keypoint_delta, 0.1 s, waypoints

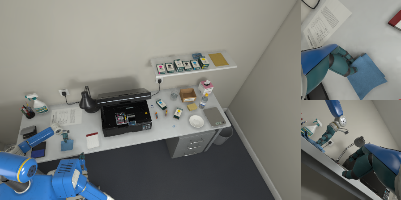R -497 1616 622, -11 47 88, -6 -88 47, 26, tips 15 19 124, 15 75 125, 6 44 74. L -682 1615 764, 11 87 -49, 20 -50 -84, 15, tips 15 -32 124, 21 -62 125, 4 -62 125. Base. Camera 2387, 4 79 62, 100 -5 0

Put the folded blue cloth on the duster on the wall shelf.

R494500500500504498500496502t500500500i500500500m500500501 L500496502501498496499502504t500500500i500500500m500500500 B500500500
